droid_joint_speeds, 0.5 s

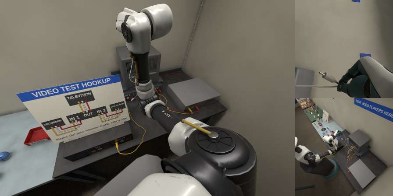R joints 58 12 127 10 -104 -51, 526 -312 545, 71 -54 -46, 69 65 30, 0, tips 16 42 126, 17 55 127, 6 45 62, -10 43 56, -22 42 51. Torso joints 367. Base. Head -38 45. Camera 68 -54 669, 53 -43 -73, -62 -79 1

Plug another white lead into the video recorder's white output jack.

[-0.20, -0.23, 0.17, -0.53, 0.02, 0.24, 0.99, -0.003, -0.019, 0.007, -0.003, 0.018, 0.008, 0.000, 0.000, 0.000, 0.000, 0.000, 0.000, 0.000, 0.000, 0.000, 0.000, 0.000, 0.000, 0.000, 0.00, 0.00]
